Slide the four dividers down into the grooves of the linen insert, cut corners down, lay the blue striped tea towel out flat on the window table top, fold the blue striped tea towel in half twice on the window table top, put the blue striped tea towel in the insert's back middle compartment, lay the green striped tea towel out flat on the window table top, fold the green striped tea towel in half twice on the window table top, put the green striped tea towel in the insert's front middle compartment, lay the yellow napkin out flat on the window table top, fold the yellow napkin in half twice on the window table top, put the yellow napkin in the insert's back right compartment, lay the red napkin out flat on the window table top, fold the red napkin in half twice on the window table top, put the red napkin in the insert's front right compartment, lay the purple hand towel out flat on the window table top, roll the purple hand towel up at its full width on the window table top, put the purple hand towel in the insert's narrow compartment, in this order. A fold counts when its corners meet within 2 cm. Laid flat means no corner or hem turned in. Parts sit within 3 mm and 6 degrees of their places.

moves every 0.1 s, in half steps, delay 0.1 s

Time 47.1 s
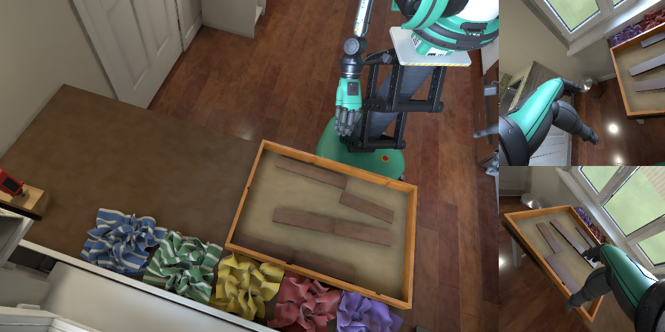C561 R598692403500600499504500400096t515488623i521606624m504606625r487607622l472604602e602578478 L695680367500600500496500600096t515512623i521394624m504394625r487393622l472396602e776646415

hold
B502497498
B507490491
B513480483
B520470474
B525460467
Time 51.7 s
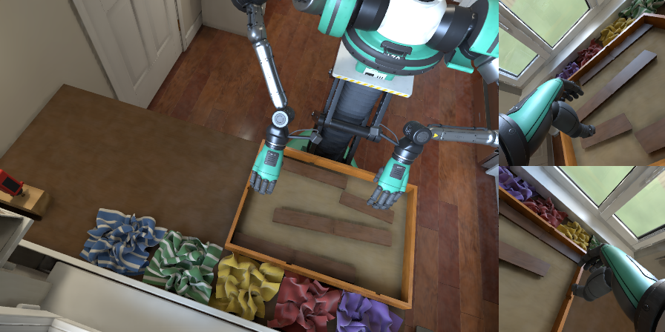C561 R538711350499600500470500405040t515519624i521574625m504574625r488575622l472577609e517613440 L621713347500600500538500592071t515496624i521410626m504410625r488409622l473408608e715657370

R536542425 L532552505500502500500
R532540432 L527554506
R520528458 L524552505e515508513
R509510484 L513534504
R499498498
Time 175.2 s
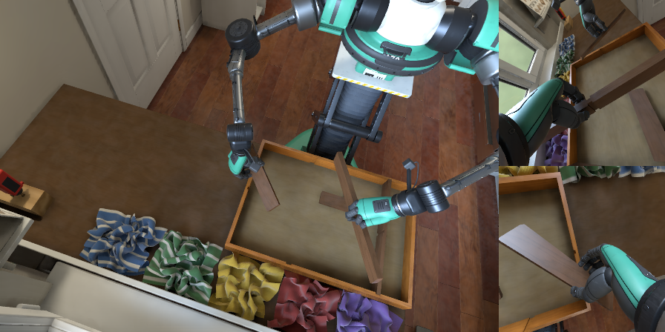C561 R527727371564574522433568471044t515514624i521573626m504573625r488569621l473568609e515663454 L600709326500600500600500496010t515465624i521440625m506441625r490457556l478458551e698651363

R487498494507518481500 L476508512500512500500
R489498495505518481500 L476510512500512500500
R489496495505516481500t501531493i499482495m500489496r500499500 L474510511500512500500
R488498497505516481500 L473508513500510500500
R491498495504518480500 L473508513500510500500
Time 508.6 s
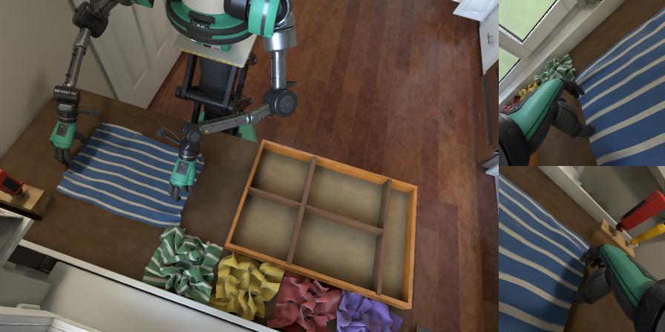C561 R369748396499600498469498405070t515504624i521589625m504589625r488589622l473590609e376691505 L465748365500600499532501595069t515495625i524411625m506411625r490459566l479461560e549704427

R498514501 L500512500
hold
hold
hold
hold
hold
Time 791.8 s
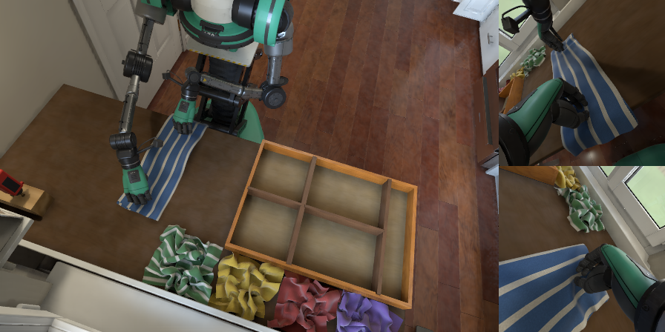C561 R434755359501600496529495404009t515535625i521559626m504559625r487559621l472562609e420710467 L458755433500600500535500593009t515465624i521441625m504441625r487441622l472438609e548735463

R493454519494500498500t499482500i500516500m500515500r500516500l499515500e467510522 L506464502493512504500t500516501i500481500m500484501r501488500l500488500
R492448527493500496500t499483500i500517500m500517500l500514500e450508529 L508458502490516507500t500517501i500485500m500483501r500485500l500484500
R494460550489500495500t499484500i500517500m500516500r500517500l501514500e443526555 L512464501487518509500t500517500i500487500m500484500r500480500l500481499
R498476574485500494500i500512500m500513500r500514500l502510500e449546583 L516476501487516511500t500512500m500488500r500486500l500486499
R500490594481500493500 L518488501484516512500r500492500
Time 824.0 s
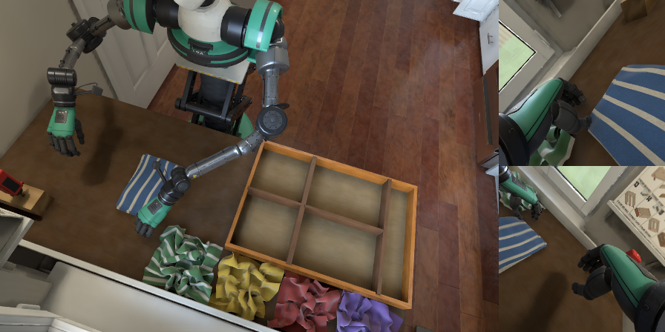C561 R383721386499598482494482402034t515522624i521571625m504571625r488572622l472574609e368704497 L440753333484598485573521565033t515477624i521429625m504429625r488428622l472426609e538693396

hold
hold
L500492500t500502501
L500480500
L501468502
L500460506502498499500t500499500
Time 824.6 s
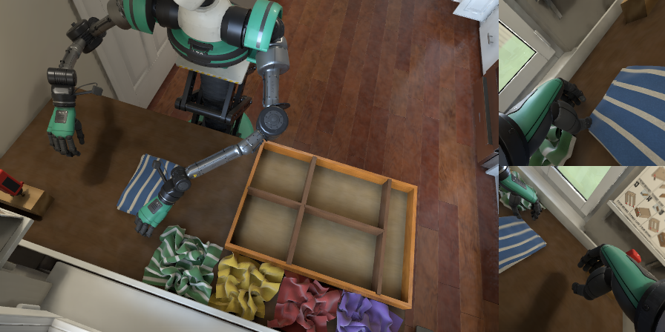C561 R383721386499598482494482402034t515522624i521571625m504571625r488572622l472574609e368704497 L440751333484598486573521565035t515479625i521429625m504429625r488428622l472426609e539693395

L495458519505492497500
L489460532507486496500t500498500
L486466542508480494500
L484472548509476492500
L484476549510474493500
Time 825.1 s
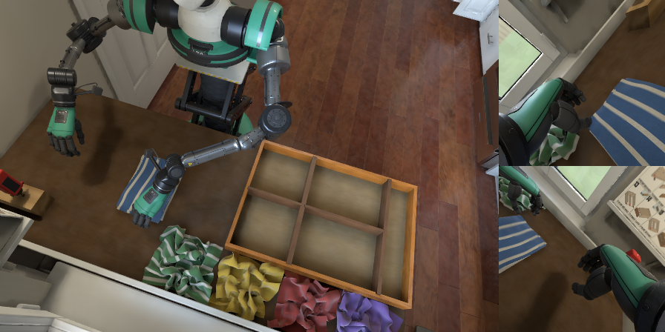C561 R383721386499598482494482402034t515522624i521571625m504571625r488572622l472574609e368704497 L439742339488599489567516572034t515478625i521429625m504429625r488428622l472426609e539690394

L484476549510474493500
L484476549510474493500e470486496
L483476551509476492500
L487478544509478492500
L492484537508482494500
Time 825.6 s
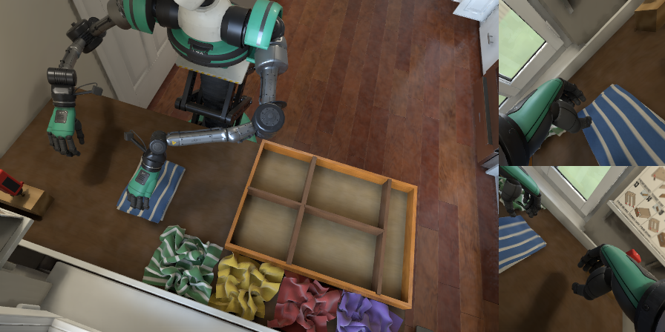C561 R383721386499598482494482402034t515522624i521571625m504571625r488572622l472574609e368704497 L435736352496600495549506587034t515478625i521429625m504429625r488428622l473426609e533688394

L493488525505488495500
L495492517503492497500
L498494508503496497500
hold
hold
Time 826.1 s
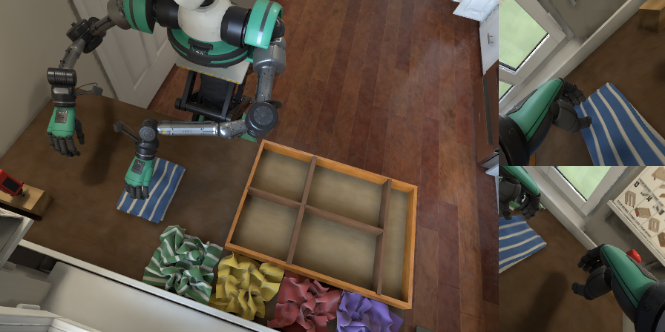C561 R383721386499598482494482402034t515522624i521571625m504571625r488572622l472574609e368704497 L434733358500600500540500592034t515478625i521429625m504429625r488428622l473426609e529687394

hold
hold
L499500498 B499500500
L498500493 B497500500
L496500491 B494500500
L495498488 B492500500
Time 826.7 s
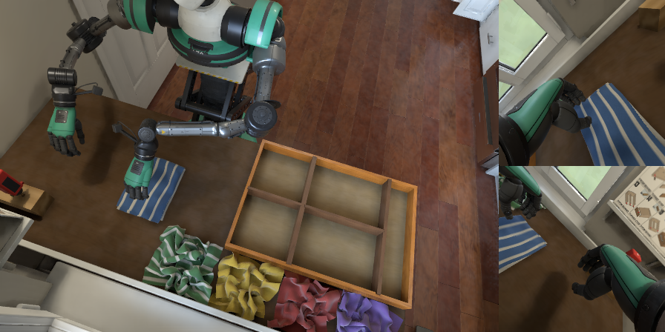C561 R383721386499598483494483402034t515522624i521571625m504571625r488572622l472574609e368704498 L433733357501600500540500592034t515478625i521429625m504429625r488428622l473426609e528687394

L494498484 B491500500
L493498481 B490501500
L492500477 B488501501
L493500475 B487500501
L491498474 B486500500
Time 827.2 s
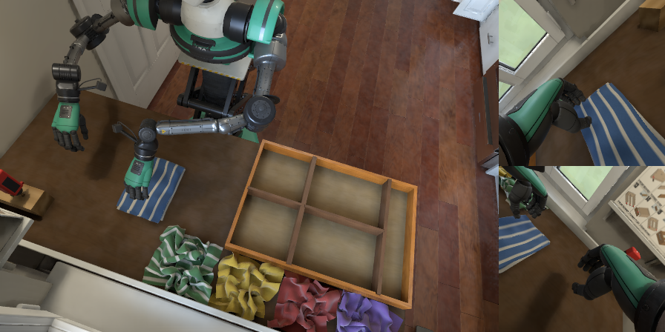C561 R385721391499598483494483402034t515522624i521571625m504571625r488572622l472574609e370704502 L434733357501600500540499592034t515478625i521429625m504429625r488428622l473426609e527686399

L487498473 B485501500
L488498470 B484501500
L490498468 B483500501
L488498470 B483500500
L488498470 B483500500
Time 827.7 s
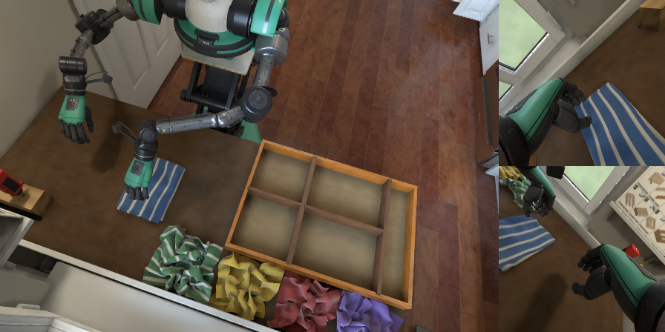C561 R388721399499598482494482402034t515522624i521571625m504571625r488572622l472574609e373704509 L434733357501600500540499592034t515478625i521429625m504429625r488428622l473426609e525685407

L488498470 B483501500
L490500468 B483501501
L490500470 B484501501
L490500470 B484500500
L487500473 B485500500
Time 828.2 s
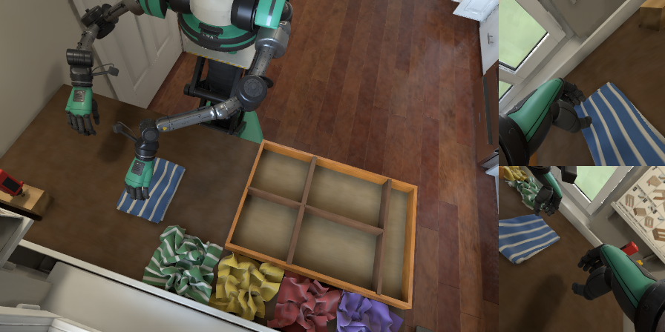C561 R391721407499598482495482402034t515522624i521571625m504571625r488572622l472574609e376704517 L434733357501600500540499592034t515478625i521429625m504429625r488428622l473426609e521684417

L488498476 B486500500
L492498477 B488501500
L494500477 B489501500
L495500482 B490500501
L494500486 B492500501
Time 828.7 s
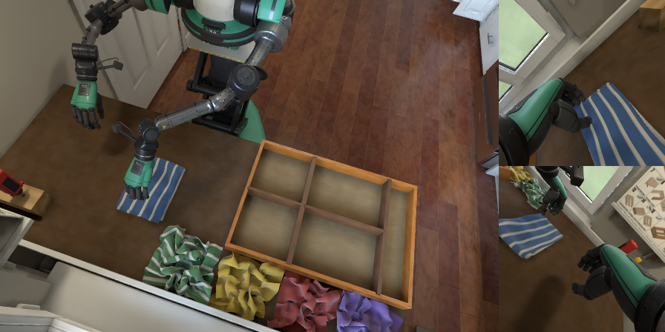C561 R393721413499598482495482402034t515522624i521571625m504571625r488572622l472574609e378704524 L434733357501600500540499592034t515478625i521429625m504429625r488428622l473426609e515681426

L494498490 B494500500
L496498493 B496500499
L500500494
hold
L501500498
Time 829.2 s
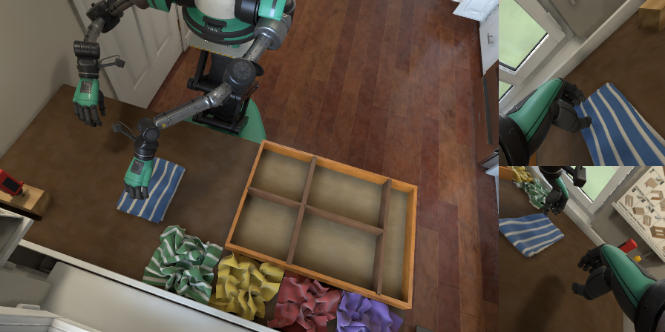C561 R394721415499598482495482402034t515522624i521571625m504571625r488572622l472574609e379704527 L433733357501600500540500592034t515478625i521429625m504429625r488428622l473426609e512680431

hold
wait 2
L499502504t500504500i500496500m500496500r500496500l500496500
L498506508500498500500t500510500i500490500m500490500r500491500l501494500
L498510514500496500500t500515500i500486500m500486500r500487500l500486500e510502494
L497514518500496500500t500517500i500484500m500484500r500485500l500486499e512500493
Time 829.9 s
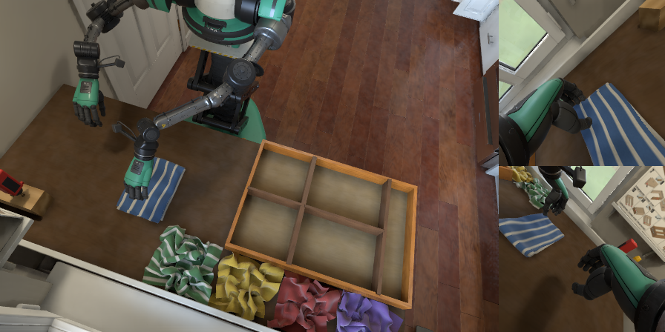C561 R394721415499598482495482402034t515522624i521571625m504571625r488572622l472574609e379704527 L433734358501600500539500592042t515482625i521424626m504424625r488423622l473422609e512680431

L498518520500496500500t500517500i500484500m500483500r500483500l500487497e514500494
L497520524499494502500t500516499i500484500m500483500r500486500l500488496e512502495
L497520526500494500500t500514498m500486500r500488500l500490495e511504497
L497522524500494500500i500493499r500492500l500493497e507508498
L495524524500496500500i500496499r500494500l499495497e504512501
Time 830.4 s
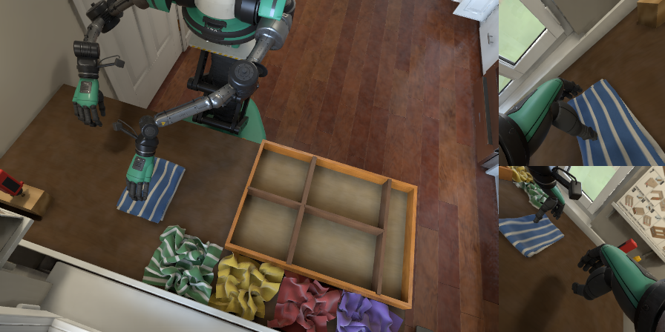C561 R394721415499598482495482402034t515522624i521571625m504571625r488572622l472574609e379704527 L432738363500600499535501594095t515508624i521398625m504397626r488399622l473401605e515681429

L496522522500496500500
L497524518
L498528514500498500500l501501501
L498530508
L499530504l500501501
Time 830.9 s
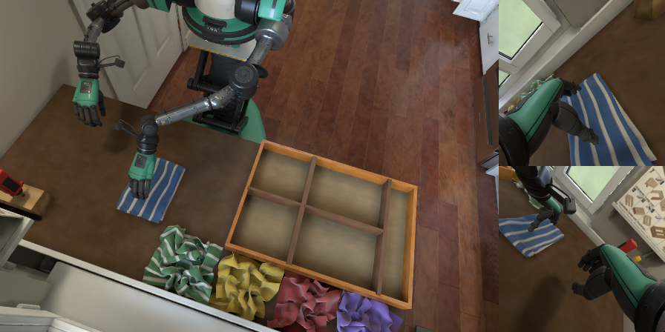C561 R394721415499598482495482402034t515522624i521571625m504571625r488572622l472574609e379704527 L432745368500600499532501595096t515512623i521394624m504394626r488393622l472396602e516684430

L501528502l500499499
L501522502
L501516502
L499512504
L499506502
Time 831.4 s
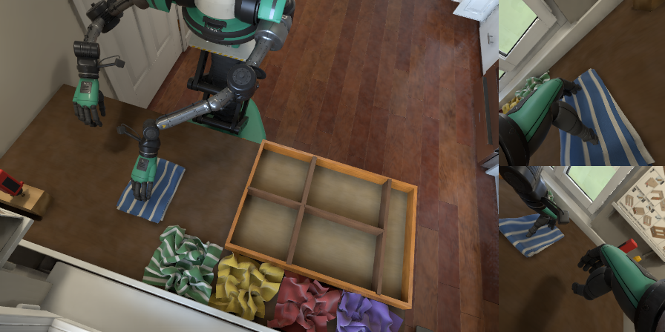C561 R394721415499598482495482402034t515522624i521571625m504571625r488572622l472574609e379704527 L432752369500600499532501595096t515512623i521394624m504394626r488393622l473399604e515687431

hold
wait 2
L500500500
L500504500
L500506500
L502506501
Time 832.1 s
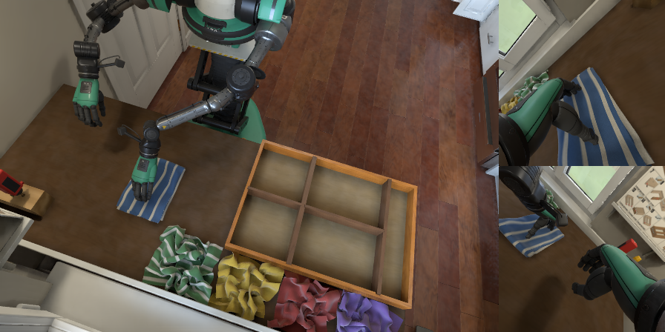C561 R394721415499598482495482402034t515522624i521571625m504571625r488572622l472574609e379704527 L431753369500600499532501595096t515512623i521394624m504394626r488393622l473399604e514688432

L500504500
L500504500
L499502502
hold
hold
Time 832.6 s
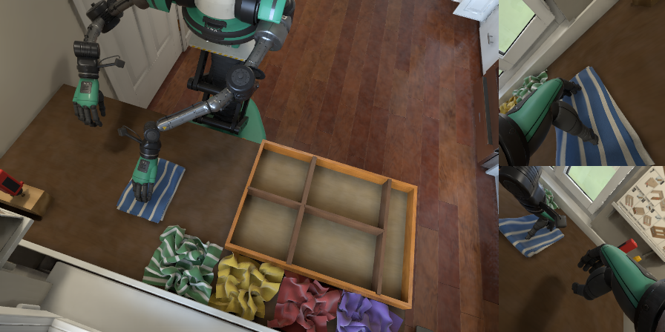C561 R394721415499598482495482402034t515522624i521571625m504571625r488572622l472574609e379704527 L431754369500600499532501595096t515512623i521394624m503394626r488393622l473399604e514688432

hold
L500500500m501499499
L500504500
hold
L500506500
Lm500500501
hold
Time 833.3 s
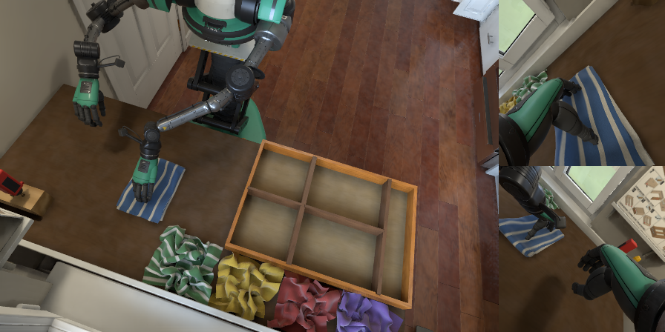C561 R394721415499598482495482402034t515522624i521571625m504571625r488572622l472574609e379704527 L431755369500600499532501595096t515512623i521394624m504393624r488393622l473399604e514689432

L503506503502502501500t501500500m500501501
L506506508502506501500
L510506515502512501500
L512506522502518499500m501502501
L517506528502524499500m501503501
